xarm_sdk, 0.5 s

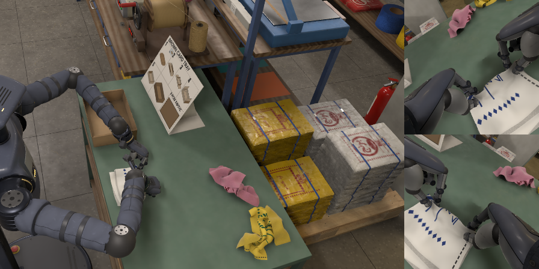R 513 -67 873, -22 22 -95, 96 20 -18, 0, tips 17 35 125, 21 51 126, 8 50 125, -10 42 56, -22 41 51. L 515 55 874, -22 -22 -95, -96 22 17, 1, tips 14 -36 124, 26 -50 126, 6 -54 126, -10 -43 56, -22 -42 51. Base. Camera 226 -1037 2270, 33 62 -72, 93 -36 11
right.set_servo_cartesian([512.7, -67.2, 873.3, -169.5, -14.7, 99.3])
right.set_gripper_position(0)
right.move_thumb(17.3, 35.4, 124.9)
right.move_index(21.2, 51.2, 125.9)
right.move_middle(8.3, 49.6, 125.1)
right.move_ring(-9.8, 42.4, 55.9)
right.move_little(-21.8, 41.4, 51.2)
left.set_servo_cartesian([514.7, 55.0, 873.9, 169.7, -14.7, -100.0])
left.set_gripper_position(6)
left.move_thumb(14.5, -36.2, 124.4)
left.move_index(26.2, -50.2, 125.7)
left.move_middle(5.5, -53.6, 125.7)
left.move_ring(-9.9, -42.5, 56.2)
left.move_little(-21.7, -41.9, 51.2)
base.move(0.0, 0.0, 0.0)

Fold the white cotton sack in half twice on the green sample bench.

right.set_servo_cartesian([557.2, -68.3, 864.1, -173.6, -13.9, 99.9])
right.move_thumb(17.9, 60.9, 114.7)
right.move_index(19.5, 36.5, 120.2)
right.move_middle(5.5, 39.5, 119.3)
right.move_ring(-9.9, 42.1, 55.7)
right.move_little(-21.4, 41.5, 51.2)
left.set_servo_cartesian([559.6, 55.9, 865.3, 174.2, -14.0, -101.0])
left.set_gripper_position(0)
left.move_thumb(17.8, -59.7, 115.1)
left.move_index(20.5, -37.2, 120.0)
left.move_middle(5.1, -41.5, 119.1)
left.move_ring(-10.0, -42.8, 56.0)
left.move_little(-21.4, -41.9, 51.1)
